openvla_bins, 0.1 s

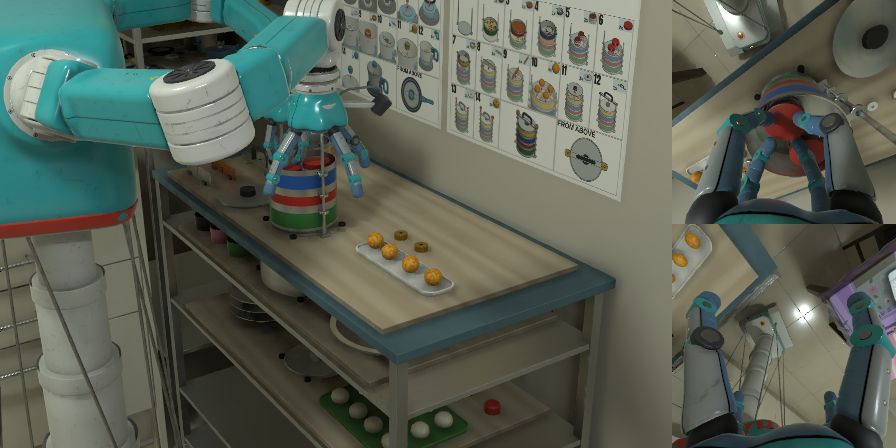R -24 -64 1328, 2 92 39, -78 26 -57, 126, tips 0 -83 117, 83 0 117, 0 83 117, -83 0 117. L -91 -129 1822, 2 92 40, -69 -27 67, 30, tips 0 22 124, 23 0 124, 0 -21 123, -22 0 124. Base. Camera 750, -2 -92 -39

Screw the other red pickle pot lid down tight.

128 128 128 128 128 128 255 128 128 128 128 128 128 128 128 128 128 128 128 128 129 129 128 128 128 58 128 128 128 128 128 128 128 128 128 128 128 128 128 128 128
